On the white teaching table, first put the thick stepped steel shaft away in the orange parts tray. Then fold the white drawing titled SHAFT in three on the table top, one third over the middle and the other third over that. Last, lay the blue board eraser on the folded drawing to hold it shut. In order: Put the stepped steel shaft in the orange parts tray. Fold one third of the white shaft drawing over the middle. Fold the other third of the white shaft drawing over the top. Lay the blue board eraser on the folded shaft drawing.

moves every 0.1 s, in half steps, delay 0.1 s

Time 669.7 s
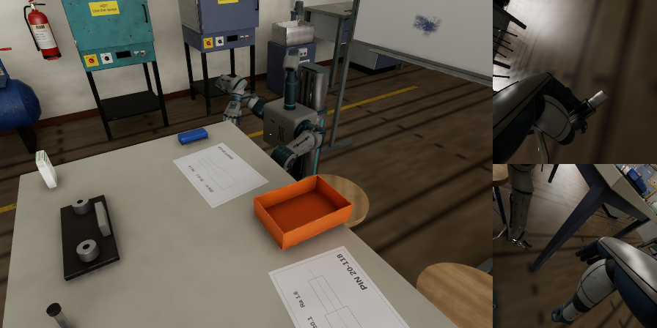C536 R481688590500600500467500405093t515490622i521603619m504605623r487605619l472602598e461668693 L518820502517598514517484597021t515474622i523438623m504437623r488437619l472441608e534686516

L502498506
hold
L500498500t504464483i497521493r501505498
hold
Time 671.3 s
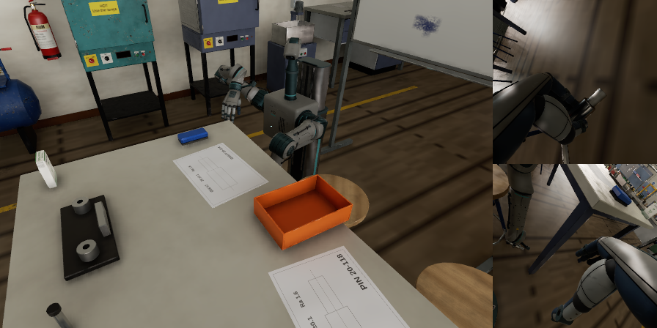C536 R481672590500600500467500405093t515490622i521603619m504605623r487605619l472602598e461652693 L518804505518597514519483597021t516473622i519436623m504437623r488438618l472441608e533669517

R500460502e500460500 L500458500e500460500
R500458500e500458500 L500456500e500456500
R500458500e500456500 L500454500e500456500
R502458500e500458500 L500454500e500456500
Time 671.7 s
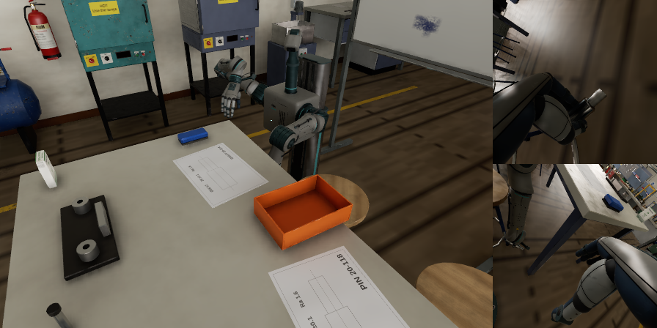C536 R481663590500600500467500405093t515490622i521603619m504605623r487605619l472602598e461644693 L518795505518597514519483597021t516472622i519436623m504437623r488437619l472441608e533660517

R502460500e500460500 L500458500e500460500
R500462500e500462500 L500460500e500462500
R500464500e500462500 L500462500e500462500
R500458502e500460500 L500456500e500458500
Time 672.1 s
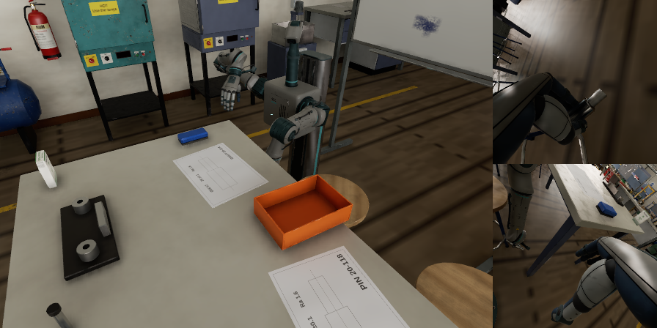C536 R481654590500600500467500405093t515490622i521603619m504605623r487605619l472602598e461635692 L518786505518597514519483597021t516472621i519436623m504437623r488437619l472441608e533651517

R500458502e500460500 L500456500e500458500
R500462500e500460500 L500458500e500460500
R500458500e500458500 L500456500e500456500
R500458500e500458500 L500456500e500458500
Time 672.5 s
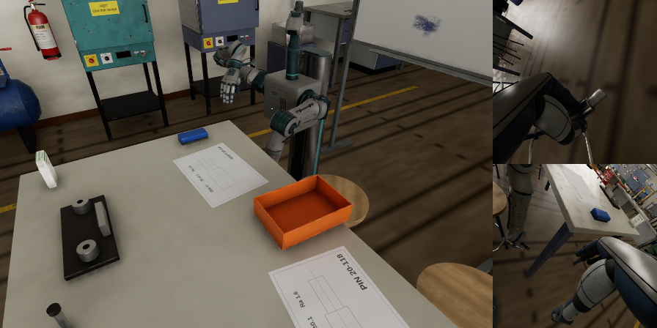C536 R481645590500600500467500406093t515490622i521603619m504605623r487605619l472602598e461626693 L518778505518597514519483597021t516472621i519436623m504437623r488437619l472441608e533642517

R500460500e500458500 L500458500t501466484r500503499e500458500
R500458500e500458500 L500456500e500456500
R500458502e500458500 L500454500e500456500
R500456502e500456500 L500452500e500454500
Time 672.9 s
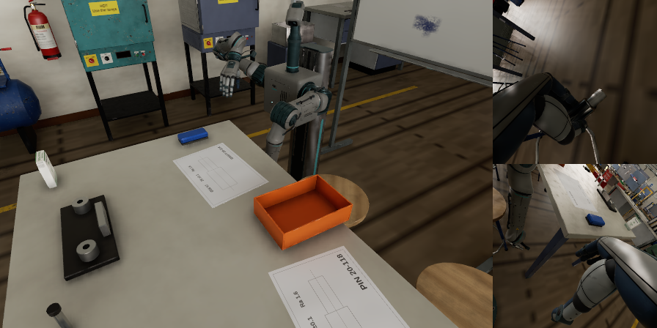C536 R481636590500600500467500405093t515490622i521603619m504605623r487605619l472602598e461616692 L518768505518597514519483597021t515472622i519436623m504437623r488437619l472441608e533633517

R500454500e500456500 L500452500e500454500
R500456500e500458500 L500456500e500456500
R502462500e500460500 L500460500e500460500
R500460500e500458500 L500456500e500458500
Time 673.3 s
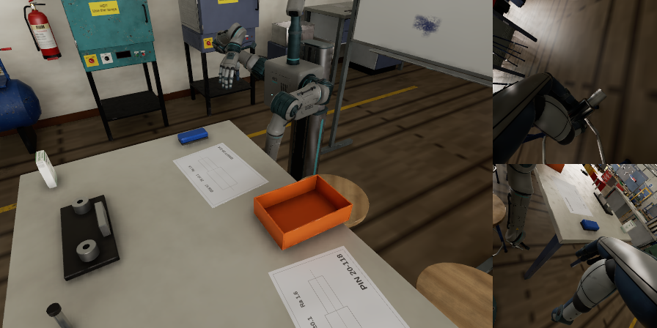C536 R481626590500600500467500405093t515490622i521603619m504605623r487605619l472602598e461607692 L518759505518597514519483597021t515472622i519436623m504437623r488437619l472441608e533624517

R500456502e500458500 L500454500e500456500
R500456502e500458500 L500454500e500456500
R500458500e500458500 L500454500e500456500
R500460500e500458500 L500456500e500458500
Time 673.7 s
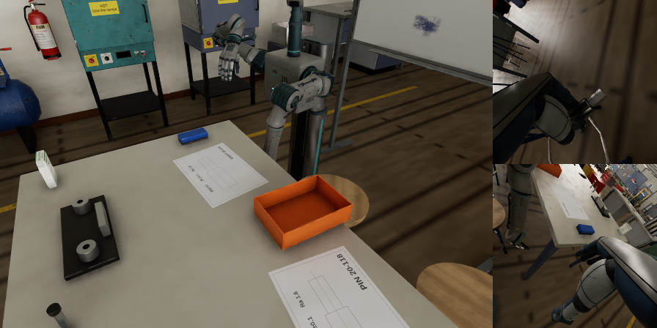C536 R481617590500600500467500405093t515490622i521603619m504605623r487605619l472602598e461598693 L518749505518597514519483597021t515472622i519436623m504437623r488437619l472441608e533614517

R500460500e500458500 L500458500e498458500
R502458500e500458500 L500456500e498458500
R502458502e500458500 L500456500e500456500
R500456502e500458500 L500454500e500456500
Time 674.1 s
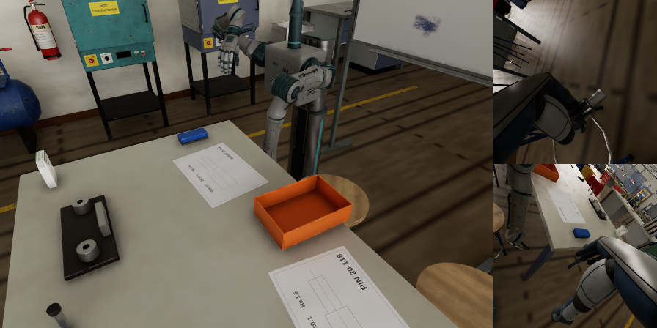C536 R481608590500600500467500405093t515490622i521603619m504605623r487605619l472602598e461588692 L518740505518597514519483597021t515472622i519436623m504437623r488437619l472441608e533605517

R500456500e500456500 L500454502t500466484m501511495r500502500e500456500
R500458500e500458500 L500454500e500456500
R500458500e500458500 L500456500e500458500
R500460502e500460502 L500458500r500504499e500460500
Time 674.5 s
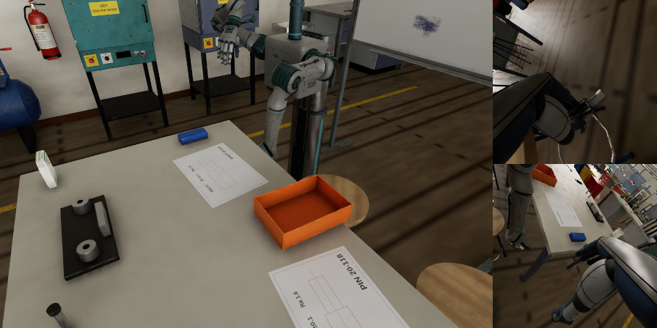C536 R481599590500600500467500405093t515490622i521603619m504605623r487605619l472602598e461579692 L518731505518597514519483597021t514472621i519436623m504436623r488436619l472441608e533596517

R500464502e500460502 L500464500e498464500
R500472500e500464502 L500468500e498470500
R500478500e500474500 L498474500e498476500
R500484500e500484500 L498480500
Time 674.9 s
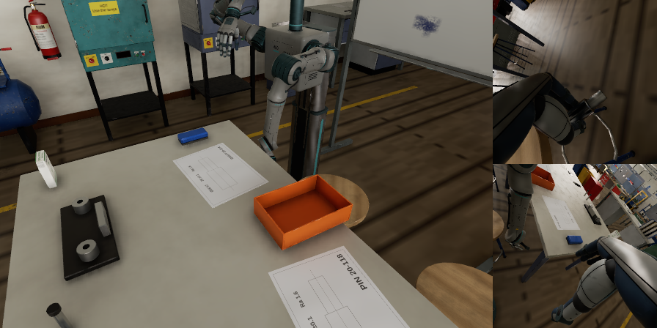C536 R481591590500600500467500405093t515490622i521603619m504605623r487605619l472602598e461570693 L518723505518597514519483597021t513472621i519436623m504436623r487436620l472441608e533588517

R500490502e500492500 L500488502
hold
L500496500
Lt503467484r500505499
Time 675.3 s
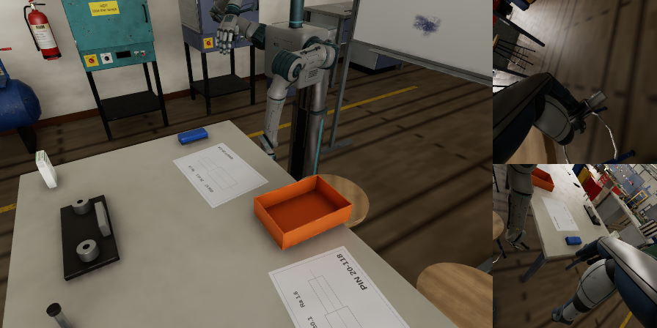C536 R481589590500600500467500405093t515490622i521603619m504605623r487605619l472602598e461568693 L518721505518597514519483597021t513472621i519436623m504436623r487436620l472441608e533586517

hold
hold
L518460497498502500500e535472476
L534426494e564438463
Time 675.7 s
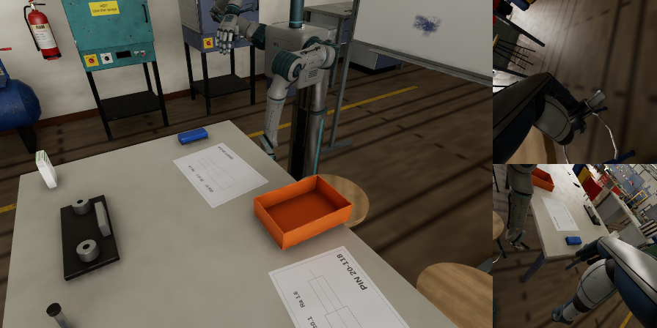C536 R481589590500600500467500405093t515490622i521603619m504605623r487605619l472602598e461568693 L519720505518597514519483597021t514472621i519436623m504436623r487436620l472441608e533586517

R504498500 L540414494500502502500e582430462
L542414494500502502500e577428476
L539416490500504502500
L535416486
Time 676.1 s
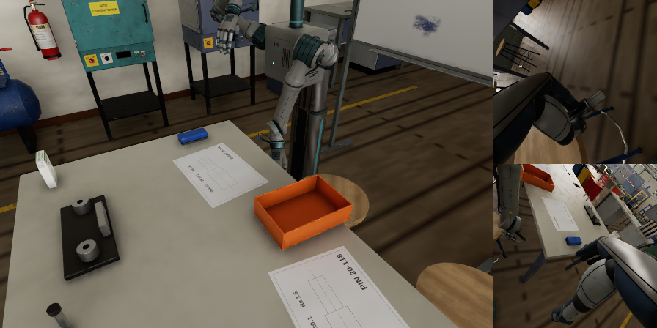C536 R482588590500600500467500405093t515490622i521603619m504605623r487605619l472602598e461568693 L528702503517598512521484596021t514472621i519436623m504437623r487436620l472441608e549571510

L531414484500502500500
L527412477500502500500
L523414473
L521414471500502498500e535422554
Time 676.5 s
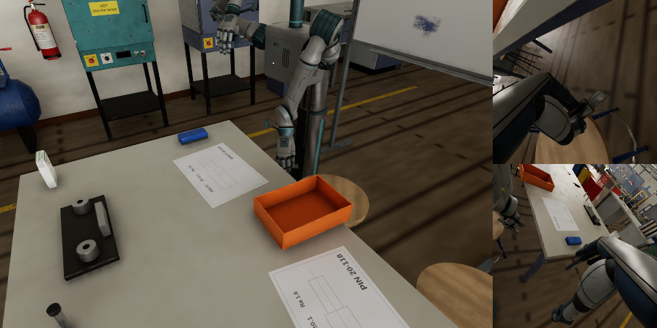C536 R481588590500600500467500405093t515490622i521603619m504605623r487605619l472602598e461568693 L535683499516598512523484596021t513472621i519436623m504437623r487436620l472441608e562554513

L520414469500504498500e516420571
L520414469t504466484i502522493r501505498e506426582
L518414467500502500500e502434586
L514416465500502502500e490446588
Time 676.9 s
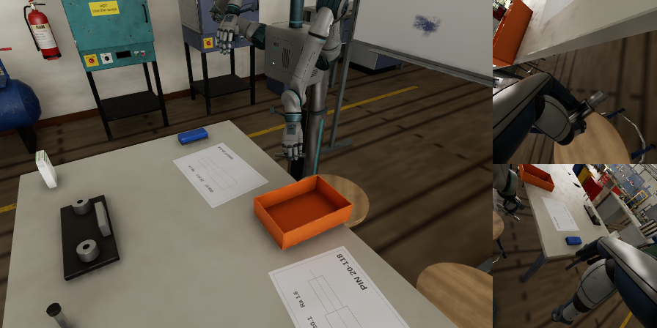C536 R481589590500600500467500405093t515490622i521603619m504605623r487605619l472602598e461568693 L539665492517598512524484596021t514473622i521437623m505437623r487436620l472441608e568537527

L510416462498500504500i498519494r500505499e483456589
L504416460494500504500e511468567
L500426464494502504500e553480529
L503440472498502504500e547488518
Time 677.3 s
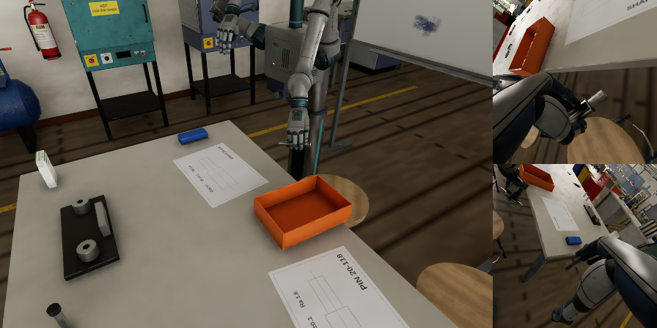C536 R481588590500600500467500405093t515490622i521603619m504605623r487605619l472602598e461568693 L541646484514599509525488596021t514473622i522437623m505437623r487436620l472441608e568527544

L505446472e504488534
L502444464498500502500e478490539
L496442458496500504500e481494529
L495446448496500506500e496500508
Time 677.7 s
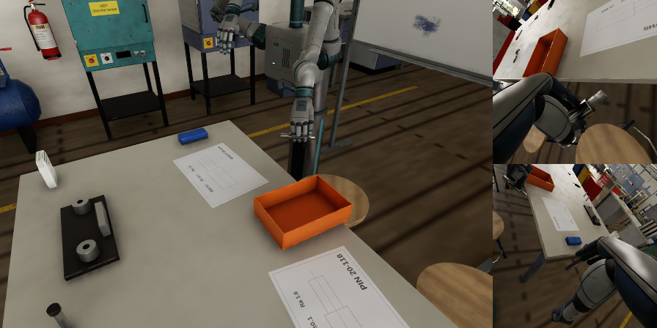C536 R481588590500600500467500405093t515490622i521603619m504605623r487605619l472602598e461568693 L541634476511599507526490596021t514473622i522437623m505437623r487436620l472441608e571524551

L498450430496498506500
L498462418498496504500
L492476412498496504500
L490488411496496504500t504466484r501506498
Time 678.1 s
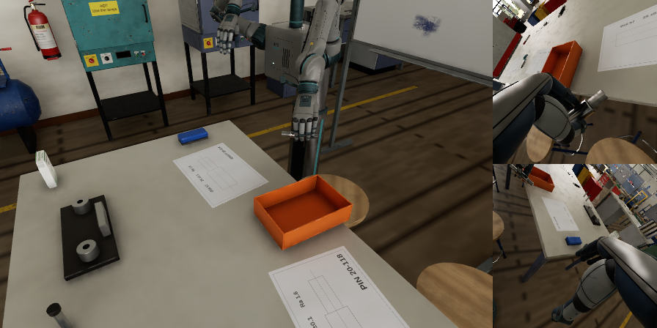C536 R482588590500600500467500405093t515490622i521603619m504605623r487605619l472602598e461568693 L541625460507600505524493597021t514473622i522437623m505437623r487436620l472441608e573525547

L491494409496496502500
L491496409496496502500
L491498409496496504500
L491498409496494504500
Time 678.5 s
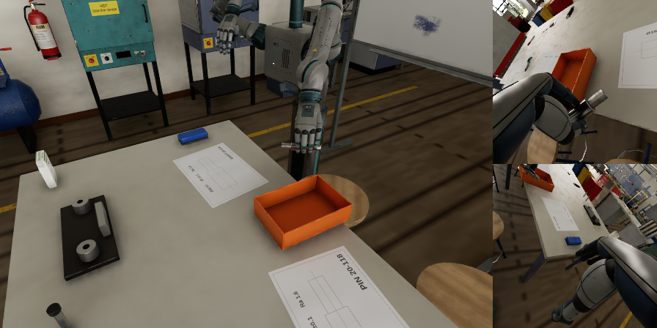C536 R481588590500600500467500406093t515490622i521603619m504605623r487605619l472602598e461568693 L539624440505600504521495598021t515473622i522437623m505437623r487437619l472441608e573532533

L491496409496494504500
L489496409496496504500
L491496409496496504500
L491498407496496504500
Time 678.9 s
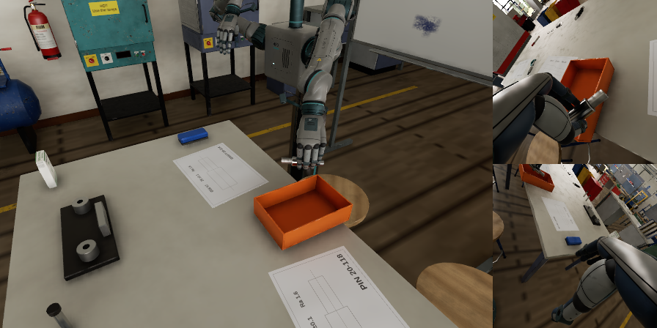C536 R481588590500600500467500405093t515490622i521603619m504605623r487605619l472602598e461568693 L537624420503600502518497598021t515473622i522437623m505437623r487437619l472441608e572543520

L491500407496496504500
L494518420496496504500
L497546442496496502500
L498568466
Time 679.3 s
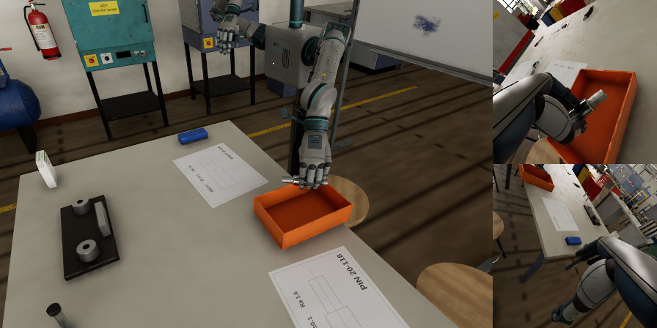C536 R481588590500600500467500405093t515490622i521603619m504605623r487605619l472602598e461568693 L535627402501600501515499599021t515473622i522437623m505437623r487437619l472441608e569561507

R500500502 L497576486498498502500
L498572498
L498560502
L500540502
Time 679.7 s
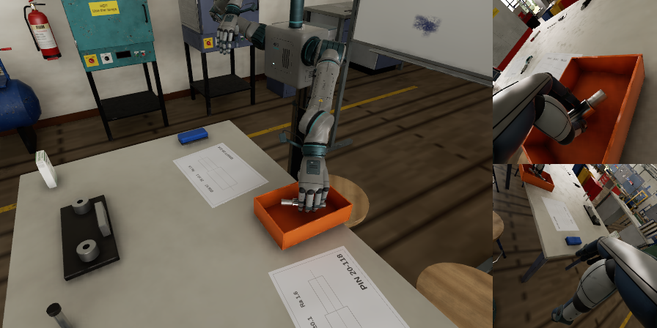C536 R481588590500600500467500405093t515490622i521603619m504605623r487605619l472602598e461568693 L535644399500600500514500599021t515473622i522437623m505437623r487437619l472441608e566573503

L500516502
Lt504466484i498520494
hold
hold
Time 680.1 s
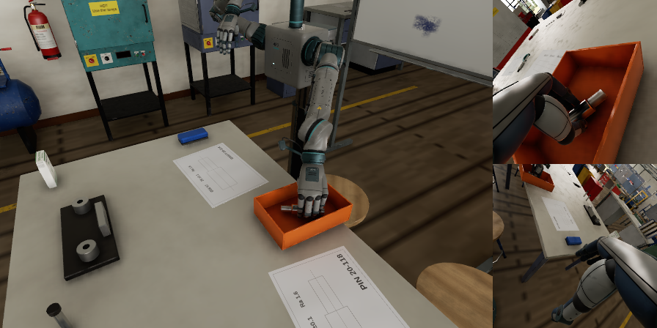C536 R481588590500600500467500405093t515490622i521603619m504605623r487605619l472602598e461568693 L535648399500600500514500599021t516473622i522436623m505437623r487437619l472441608e565576502

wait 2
L500498502
L500502502
L500504502
L500504500
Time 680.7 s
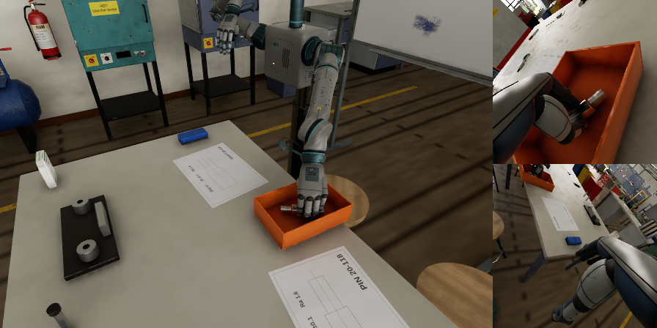C536 R481588590500600500467500405093t515490622i521603619m504605623r487605619l472602598e461568693 L535648399500600500514500599021t516473622i522437623m505437623r487437619l472441608e565576502

L500496500
hold
hold
hold
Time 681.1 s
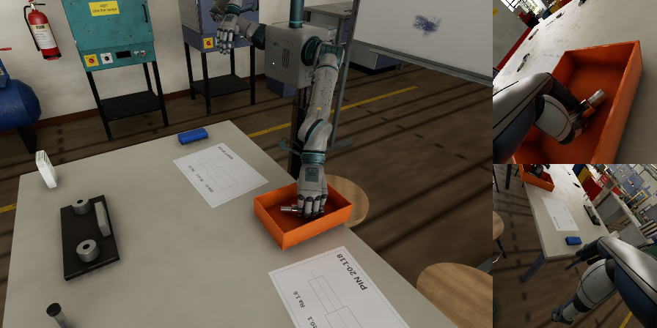C536 R481588590500600500467500405093t515490622i521603619m504605623r487605619l472602598e461568693 L535648399500600500514500599021t516473622i522437623m505437623r487438619l472441608e565576502

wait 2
L500500500t502476491i499514496m499507497r500503499
L500502502t500494499i500503500m500502500r500501500
Lt500502500i500499500m500498500r500498500l500498500
Lt500503499i500497500m501496500r500496500l500495500
L500504500t500506499i500494500m500493500r500495500l501494500
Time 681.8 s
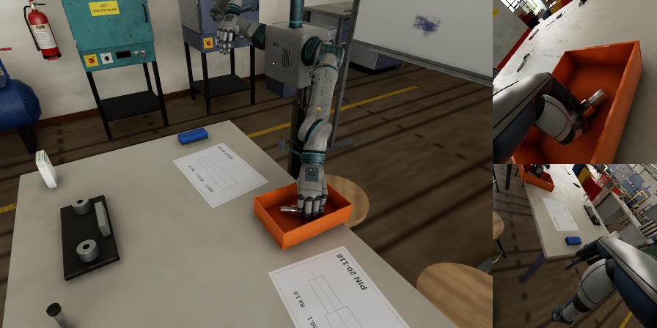C536 R481588590500600500467500405093t515490622i521603619m504605623r487605619l472602598e461568693 L535648399500600499514501599024t516474622i522435623m504436623r487437619l472440608e565576502

Lt499510500i500487500m500487500r500489500l500485500
Lt499506500m500490500r500490500
L502492500i499494499m499492500l500489499
L500454500t500499500i499500499r500497500
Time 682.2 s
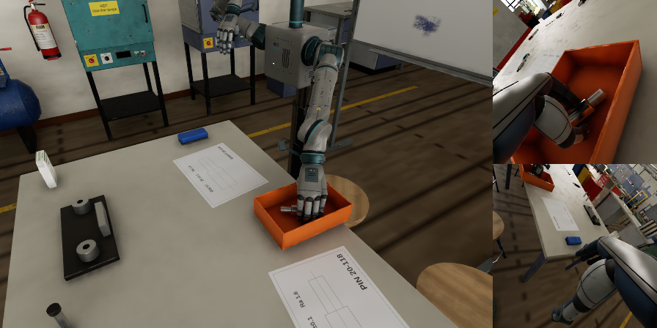C536 R481588590500600500467500405093t515490622i521603619m504605623r487605619l472602598e461568693 L534649399500600500514500599043t515483622i522424623m505425623r487427619l472427608e565577502

L498414500m499500500
L494394504i500501500m500501500
L491402512500504500500t500499500
L481434519498514502500
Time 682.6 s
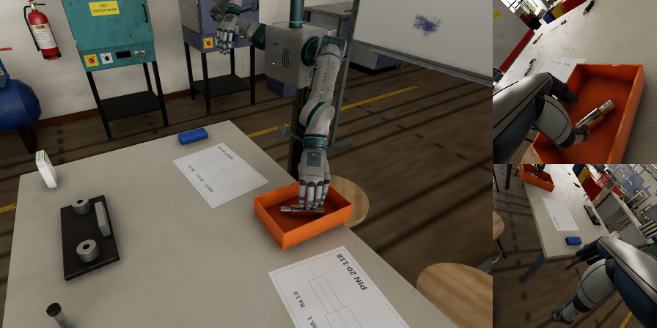C536 R481588590500600500467500405093t515490622i521603619m504605623r487605619l472602598e461568693 L534633399500600499514501599043t515482622i521424623m504423623r487424619l473422607e566569504

L473468525494526506500
L464490532492532508500
L460500538492534508500
L458502540492536508500
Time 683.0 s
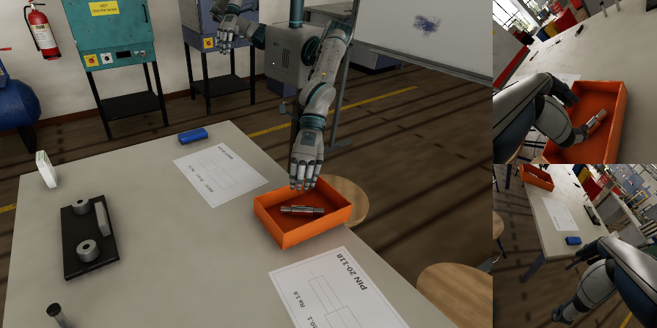C536 R481588590500600500467500405093t515490622i521603619m504605623r487605619l472602598e461568693 L529624404496600496530505595043t515481622i521424623m504423623r487424619l473422607e571559508

R500504494 L456502542492536508500
R504524462496502504500 L456504540494534508500
R508546430490502505500 L458504538494534508500
R508556414488502507500 L460508536494534508500
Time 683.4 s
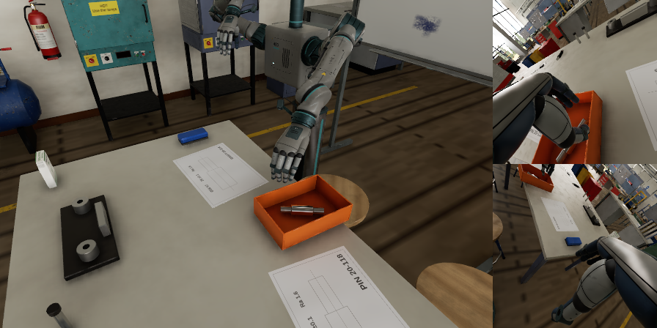C536 R482591587499600499467498406093t515490622i521603619m504605623r487605619l472602598e460567690 L519624413490599491554513583042t515481622i521424623m504423623r487424619l473422607e580557508

R509556410488504507500 L460508538492534508500
R510556412488504507500 L462510538492534508500
R510556414488504507500 L460510538494534510500
R510558412488502507500 L462514536494534510500
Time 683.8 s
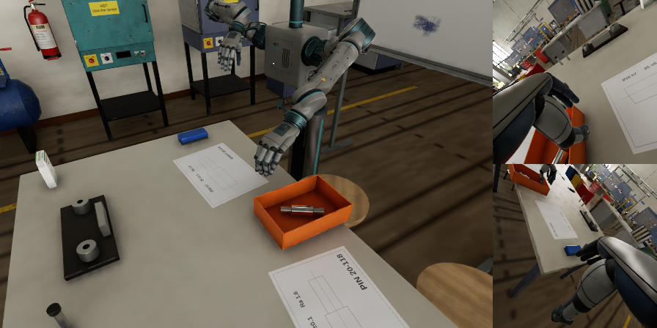C536 R483603568494599491465489407093t515490622i521603619m504605623r487605619l472602598e456561675 L510627421483598489573521566042t515481622i521424623m504423623r487424619l473422607e588561507

R511558410486502509500e487498403 L464516534492534508500
R508558412486504509500e491506401 L464518534492534508500
R508556412486504507500e497510400 L464520534494534508500
R508556414488502507500e503516402 L464522532494534510500
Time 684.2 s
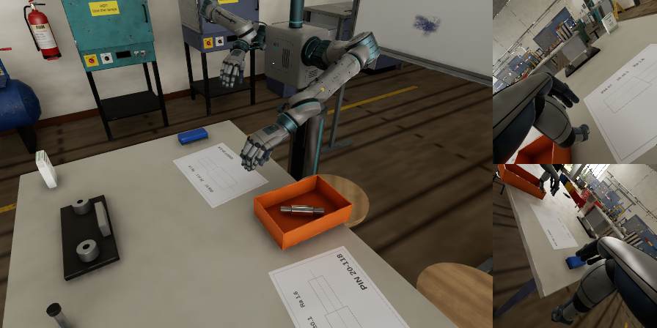C536 R486615549488598482464479409093t515490622i521603619m504605623r487605619l472602598e453560654 L501630429474596488586528543042t515481622i521424623m504423623r487424619l473422607e593570503

R508558414488502507500e507522404 L466524532492534510500
R510558412486504507500e513528405 L466528532492534508500
R510556412486504507500e519534407 L464528532494534508500
R508558412488502509500e523540411 L464530534494534508500
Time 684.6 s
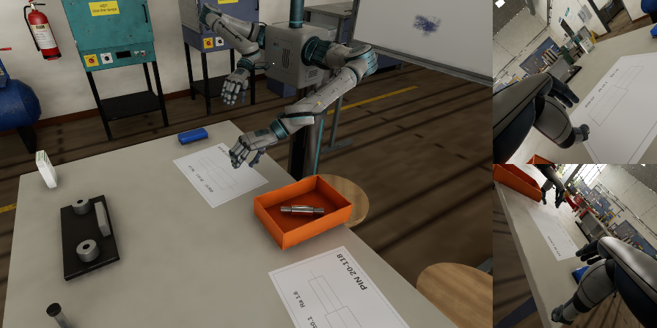C536 R488627530483595474463470412093t515490622i521603619m504605623r487605619l472602598e455564632 L493635437466594490592535518042t515481622i521424623m504423623r487424619l473422607e592580501

R506552418488502507500 L466528530494532508500
R505532450 L481516519496520506500
R503510482496502502500 L494504508
hold
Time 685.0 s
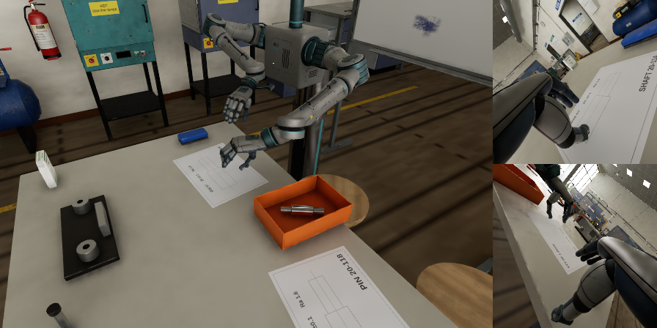C536 R489638513479592468463462415093t515490622i521603619m504605623r487605619l472602598e460572617 L486641443460592495592539496042t515481622i521424623m504423623r487424619l473422607e586586499

R500498502498500502500
hold
hold
hold
